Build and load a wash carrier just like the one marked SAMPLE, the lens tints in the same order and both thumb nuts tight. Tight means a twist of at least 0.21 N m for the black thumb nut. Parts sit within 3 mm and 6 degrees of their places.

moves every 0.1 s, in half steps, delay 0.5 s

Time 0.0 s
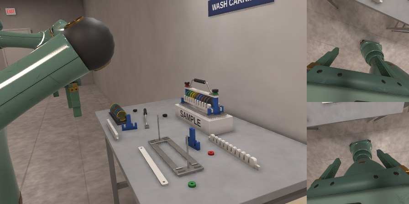C514 R436548421500600499546500411110e471500359 L389546498501600500545500411110e316486500

hold
R499494498 L497494499e499484489
R497480499e489470492 L497480499e498456474
R496462497e481448489 L496462497e499434467
R496450497501500497500e478438487 L496450497e501426466
R497448499e480442487 L496450497e502432472
R500454500e484448490 L500454500e502442481
R502462499e487456491 L501460502e502450490
R500462500e488458493 L500462500e501452493
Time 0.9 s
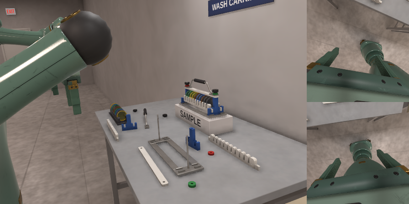C514 R435545421500600499546500411110e470497358 L389543499501600500545500411110e316482497

R500460500e488456493 L500462500e503450492
R500464500501500502500e488456495 L502462499e504450494
R503474501e493462495 L502474499e506454499
Le504474500
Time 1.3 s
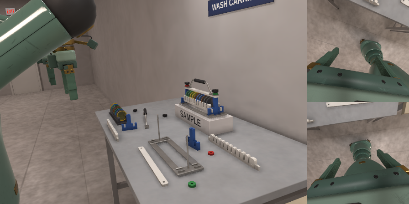C514 R435535421501600499546499411110e465485356 L388533498501600500545500411110e317468491

hold
hold
hold
hold
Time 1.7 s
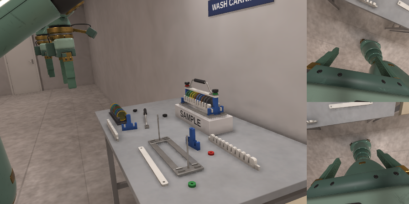C514 R435527421500600500546500411110e463475354 L389525498501600500545500411110e318457489

L498498501
L497498504
R500500500 L493496512499502498500
L483496524496506497500e472528520
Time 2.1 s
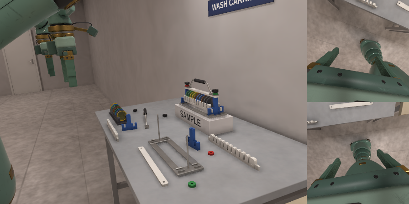C514 R436527421500600500546500411110e462473354 L389525498501600500545500411110e318454489

L473498536496508496500e460548531
L469502545495512494500e453562537
L467508550495516494500e454576543
L467518554495522494500e460592549
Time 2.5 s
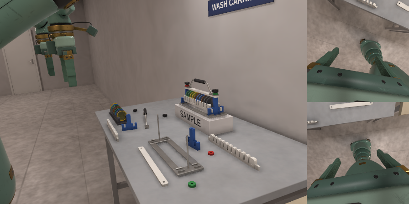C514 R436527421500600500546500411110e462473354 L389524499501600500545500411110e318454490

L471532554493528495500e470606553
L479544553494532496500e486614554
L494554550496538497500e504620554
L512558543499544498500e527622554
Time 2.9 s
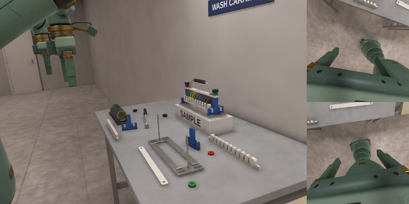C514 R436527421500600500546500411110e462473354 L384524506505600497539495408110e310463495

L528558535502548499500e549612549
L543554528505550502500
L555548522510550502500e576588536
L563538515512548501500e578568526
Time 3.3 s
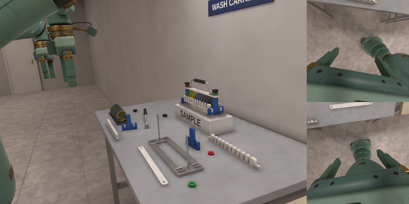C514 R435527421500600500546500411110e462473354 L377532519508599490517488402110e303485506

L565524510513546500500e581550520
L562514507514540502500e579538515
L554508505514532502500e560524508
L541502502512524501500e545514505
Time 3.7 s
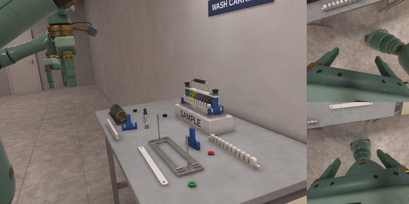C514 R436527421500600500546500411110e462473354 L384544526505599488482489402110e313509516

L524500499506514499500
hold
hold
hold
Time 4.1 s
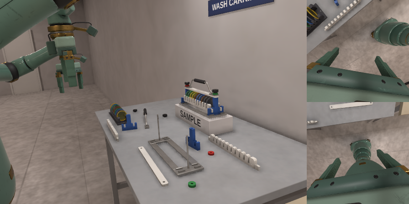C514 R436527421500600500546500411110e462473354 L398549529501600496452497412110e329521521

hold
L499498498
hold
hold
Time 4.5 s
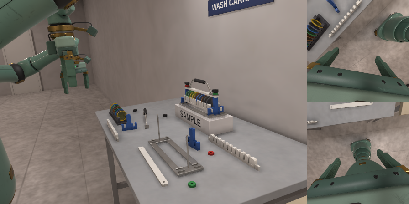C514 R436527421500600500546500411110e462473354 L402549529501600500445500417110e336523522

R500502496500514500500 L505508484500494500460
R503506492500528500500 L513520467500486500460e504500500
R508508489500542500500 L523536448500476500460
R509510487500552500500 L532548433500468500470
R511514486500560500500 L537556421500462500500
R513514485500566500500 L539560416500460500500
R512514483500566500500 L540560413500460500500
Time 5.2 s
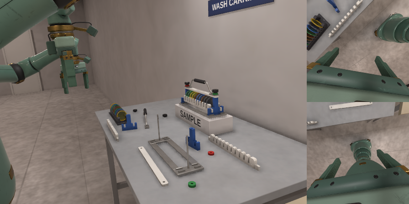C514 R436527421500600500542500409110e463473354 L402550528501600500447500416099e336523522

R510514484500566500500 L540560413500458500500
R510514484500566500500 L538556419499460498500
R510514484497568499500 L533550428499466498500e547538483
R510514484498568501500 L523538444499474498500e539532485
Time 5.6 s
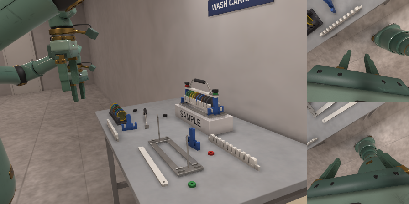C514 R438529419500600500506500400110e464475351 L409560514500600500467501406040e340527521

R510514484500566500500 L516526461499482498500e526522489
R510514484500566500500 L508512480
R511512486499566498500 L502502495498498501500
R511514486499566498500
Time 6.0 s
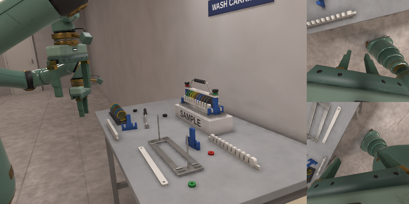C514 R440532415500600500458500409110e466477348 L418573497500600501497501400040e351533519

R510514484500566500500 L500500500500500500500
R512514483502566499500
R512514483502566499500
R510514484500566500500
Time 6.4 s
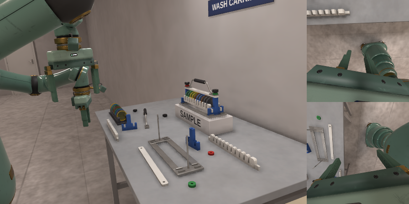C514 R443536412500600499420499441110e468480345 L422579488500600501511501401040e357538517

R509514487500566500500
R511514486500568500500
R510514484500566500500
R510514484499566498500
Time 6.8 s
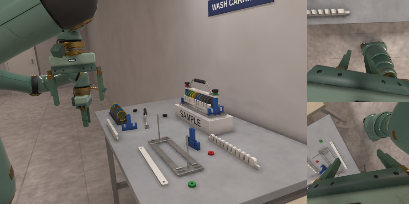C514 R445539409500600499401500486110e470483341 L422579488500600500511500401040e357538517

R510514484500566500500
R510514484500566500500
R512514483500566500500
R511514486500566500500
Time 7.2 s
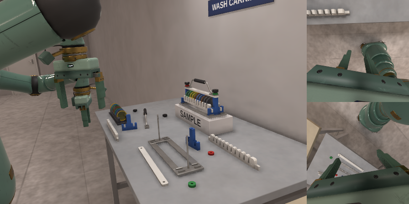C514 R447542406500600499406500535110e471487338 L422579488500600500511500401040e357538517

R511514486500568500500
R510514484500566500500
R512514483500566500500
R510512484500566500500
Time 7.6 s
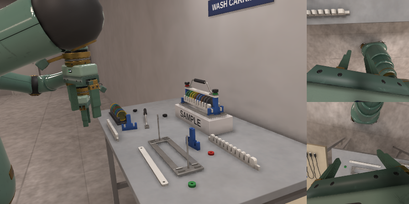C514 R449545403500600500430500571110e472490334 L422579488500600500511500401040e357538517

R511514486499566498500
R511514486500566500500
R510514484500566500500
R510514484500568500500
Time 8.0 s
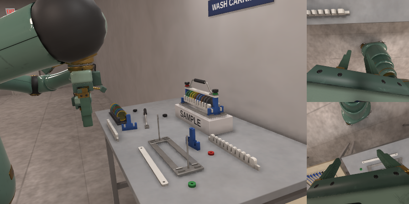C514 R452548399500600500478500598110e473495330 L422579488500600500511500401040e357538517

R510514484500566500500
R511514486500566500500
R511514486500566500500
R510514484500562500500
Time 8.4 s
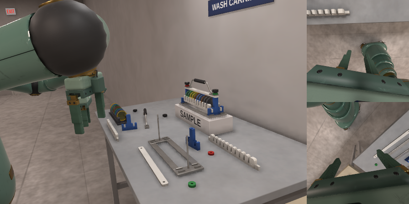C514 R455552396500600500527500596110e474499326 L422579488500600500511500401040e357538517

R509512487500554500500
R506508490500544500500
R505506493500534500500
R502504495500518500500
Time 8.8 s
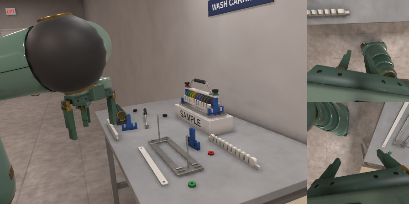C514 R457555393500600500570500571110e474503323 L422579488500600500511500401040e357538517

hold
hold
hold
hold
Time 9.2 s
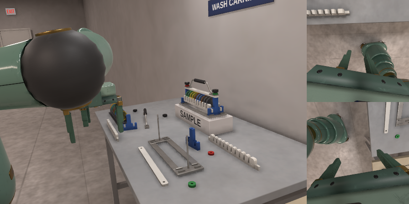C514 R459557391500600500591500540110e474507320 L422579488500600500511500401040e357538517

hold
B501501500
B504502500
B507503501
B510504501
B512505501
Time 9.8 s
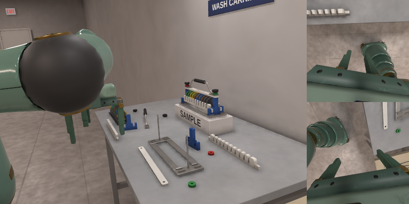C514 R460558390500600500596500530110e474508319 L422579488500600500511500401040e357538517

B515506502
B517507502
B520509502
B522510503
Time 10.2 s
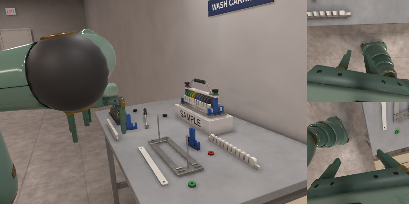C514 R461558392500600500595500530110e475508320 L423579490500600500511500401040e358538518

B523510503
B525510503
L499498498 B527511503
B528512503
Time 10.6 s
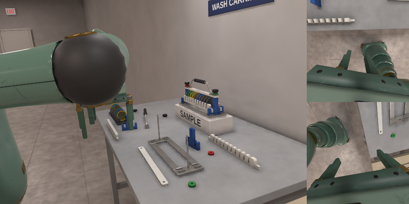C514 R466558398500600500595500530110e479508326 L427579495500600500512500401040e362538523

B528513503
B528513503
B529512504
B529512504
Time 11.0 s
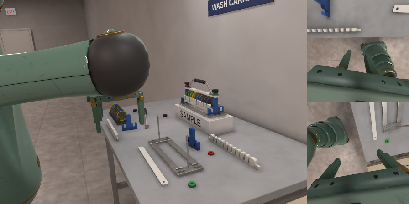C514 R473558407500600500595500531110e487508335 L433579505500600500512500401040e368538532

B529512503
B528512503
B527512503
B525511503
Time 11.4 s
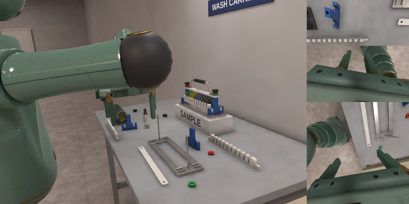C514 R481558419500600500595500532110e495508347 L441579516500600500513500401040e375538542

B524510503
B522509503
B521509502
B518508502
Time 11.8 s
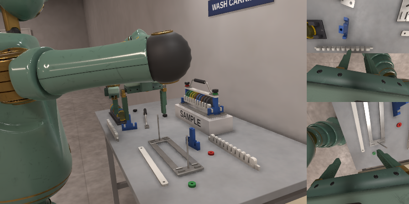C514 R489558430500600500594500533110e505508358 L448579527500600500514500401040e382538552

B515507502
B513506501
B511504501
B508503501
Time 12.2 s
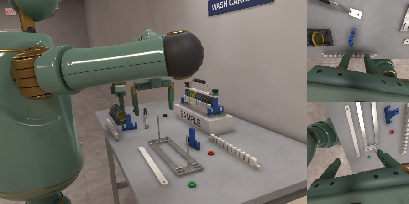C514 R496558439500600500594500534110e512508368 L454579536500600500515500401040e387538561

B505502501
hold
hold
hold
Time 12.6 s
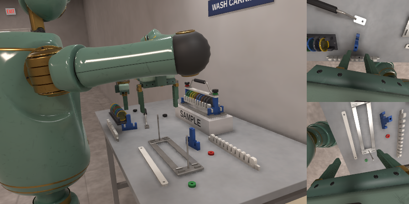C514 R500558445500600500594500534110e517508375 L457579542500600500516500401040e391538567

hold
hold
L498520501
L498540501499498498500
